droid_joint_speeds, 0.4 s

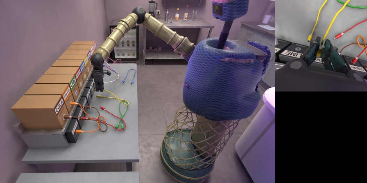R joints 125 26 43 95 -61 -60 57, 813 -137 982, 8 -1 -100, 14 99 0, 15. Torso joints 615. Base. Camera 673 779 1637, -12 -78 -61, -99 15 1

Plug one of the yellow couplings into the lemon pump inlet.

[-0.20, -0.07, -0.06, -0.09, -0.09, 0.17, 0.02, 1.00, 0.003, 0.000, 0.000, 0.000]
